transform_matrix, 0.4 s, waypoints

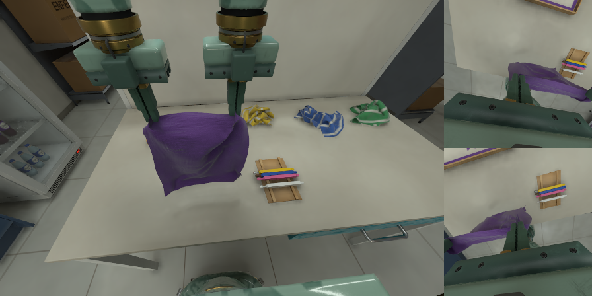R 435 -60 1127, -1 0 -100, 0 -100 0, 2. L 431 110 1126, 0 0 -100, 1 -100 0, 2. Base. Head -6 49. Camera 170 -8 1308, 66 -6 -75, -10 -100 0
right matrix: 1.000 -0.001 -0.005 0.435 -0.001 -1.000 0.000 -0.060 -0.005 0.000 -1.000 1.127; gripper: 0.002
left matrix: 1.000 0.006 0.003 0.431 0.006 -1.000 -0.001 0.110 0.003 0.001 -1.000 1.126; gripper: 0.002
base: 0.000 0.000 0.000
head: -0.097 0.850

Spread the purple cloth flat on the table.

right matrix: 1.000 -0.001 -0.006 0.418 -0.001 -1.000 -0.003 -0.060 -0.006 0.003 -1.000 1.124; gripper: 0.000
left matrix: 1.000 0.007 0.004 0.415 0.007 -1.000 0.002 0.110 0.004 -0.002 -1.000 1.123; gripper: 0.000
